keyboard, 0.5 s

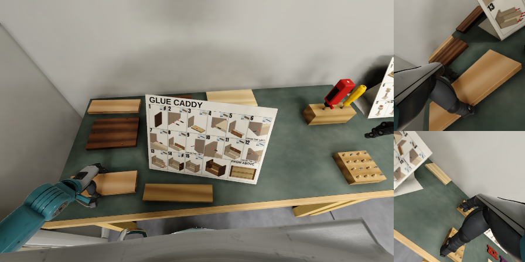R 484 391 203, 0 100 0, -9 0 100, 96, tips 15 -12 123, 21 106 124, 4 106 125. L -357 637 204, 0 100 0, 9 0 -100, 75, tips 15 -4 125, 21 -95 127, 4 -95 125. Base. Head -5 55. Camera 1454, 0 82 57, 100 0 0

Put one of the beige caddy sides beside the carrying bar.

L> d2 r14 s2 x16 thumb 1 -11 -3 index 0 9 -1 middle 0 7 0
